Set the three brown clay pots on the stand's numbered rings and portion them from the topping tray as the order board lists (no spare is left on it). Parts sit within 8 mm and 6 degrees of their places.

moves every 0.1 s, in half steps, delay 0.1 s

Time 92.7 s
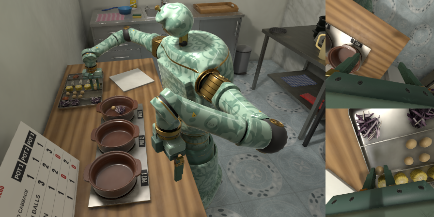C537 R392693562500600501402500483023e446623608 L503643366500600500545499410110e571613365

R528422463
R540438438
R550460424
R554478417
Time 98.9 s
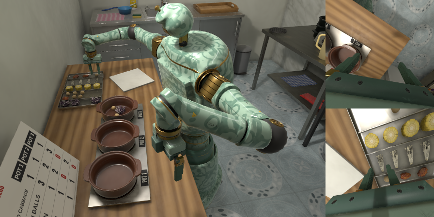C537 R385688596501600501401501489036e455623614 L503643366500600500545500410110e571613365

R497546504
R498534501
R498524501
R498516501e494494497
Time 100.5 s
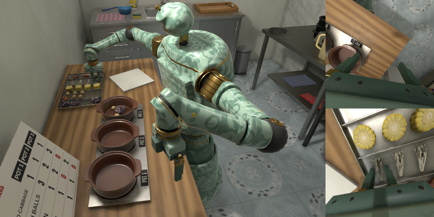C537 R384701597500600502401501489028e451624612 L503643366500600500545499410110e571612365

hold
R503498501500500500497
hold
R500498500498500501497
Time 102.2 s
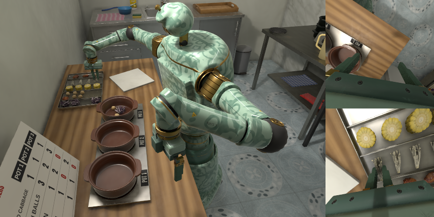C537 R384694597500600501401500489015e453623613 L503643366500600500545499410110e571612365

R510418488500502500500
R523422466500504500500
R535436446502506499500
R542454430501508497500
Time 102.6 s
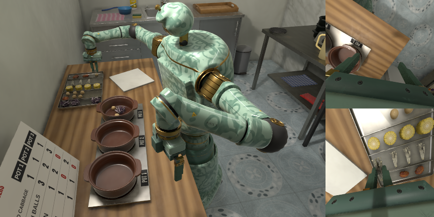C537 R389677590499600501400500492015e457622615 L503643366500600500545499410110e571612365

R549472422499508498500
R554488417499508498500
R555496415499510498500
R554500413499510498500
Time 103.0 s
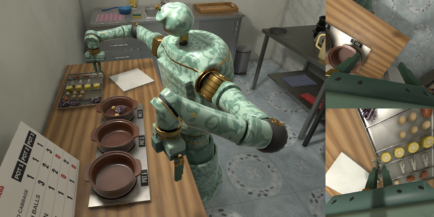C537 R400673572500600501400500498015e457621616 L503643366500600500545499410110e571612365

R555502415499508498500
R556500417499508498500
R557496416499508498500
R557498411499508498500
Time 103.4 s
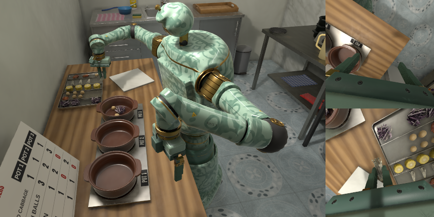C537 R411673554500600502400500505015e453621613 L503643366500600500545499410110e571612365

R555502412497510499500e457482466 Le501500502
R554502413497510499500e454478461
R553502416499508498500e448482453
R553502416499508498500
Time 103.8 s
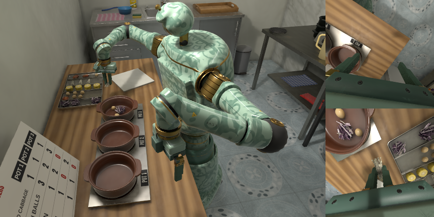C537 R422673537500600501401500511015e445618607 L503643366500600500544499410110e571612365

R554500413499510498500
R556500414497508499500
R556500417497508499500
R555500415499510498500
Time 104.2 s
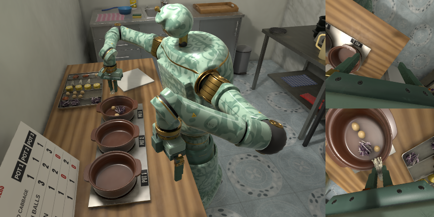C537 R434673516500600501402500519015e430615588 L503642366500600500545499410110e571613365

R554504413499508498500
R555514415499508498500
R551528421497508499500
R538552444497506499500
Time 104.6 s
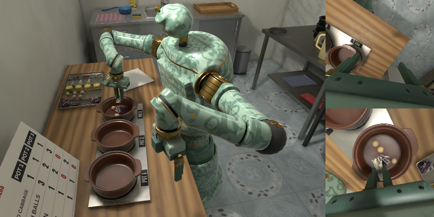C537 R444675500500600502403500524015e423615570 L503643366500600500545499410110e571613365

R522570468
R510568485
R504554495
R503540501
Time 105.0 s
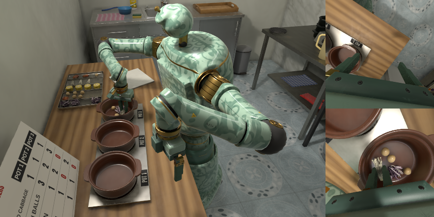C537 R448689494501600501403500526015e420623559 L503643366500600500544499410110e571613365

R502530499
R500524500
R500518500
hold
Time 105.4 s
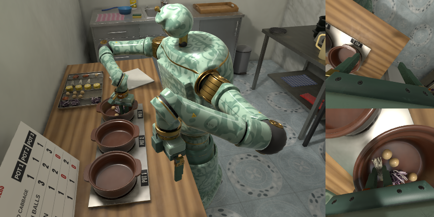C537 R448696493501600501403501526015e420628558 L503643366500600500545500410110e571613365

R501502502
hold
hold
R500498500500500500511
hold
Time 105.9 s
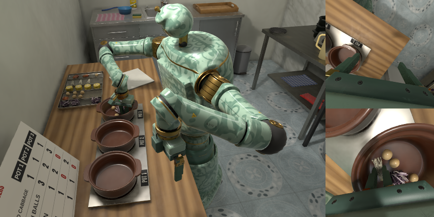C537 R448696493501600501403501526015e420628559 L503643366500600500545500410110e571613365

hold
hold
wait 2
R503490501
R503480501
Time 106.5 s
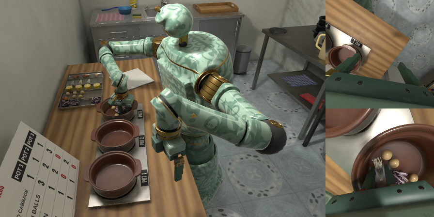C537 R448696493501600501403501526026e420628559 L503643366500600500545500410110e571613365

R500462500
R496444502
R494426505
R488420515500498500510
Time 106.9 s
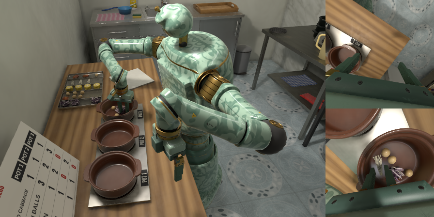C537 R447686494501600501403500526026e420621560 L503643366500600500545500410110e571613365

R470438541502496499500
R453464565502492499500
R443484577500490500500
R441494581500490500500
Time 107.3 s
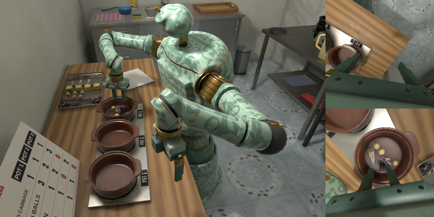C537 R441675502501600501403501523036e423615572 L503643366500600500544500410110e571613365

R441498581503490501500
R441500581503490501500
R439500582501490502500
R437498583501490502500
